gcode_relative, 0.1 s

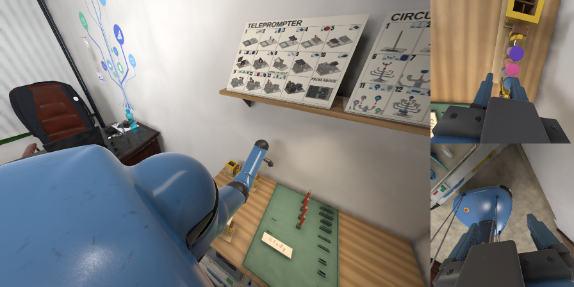R 227 -215 848, 0 0 -100, 0 -100 0, 94. L 603 536 926, -4 16 -99, 94 34 2, 36. Base. Head 60 35. Camera 74 77 1610, 41 71 -57, 87 -50 0

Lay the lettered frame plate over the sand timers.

T2 G91 G1 X-7.9 Y-21.8 Z-0.2 A0.1 B-1.2 C0.6 S60.3
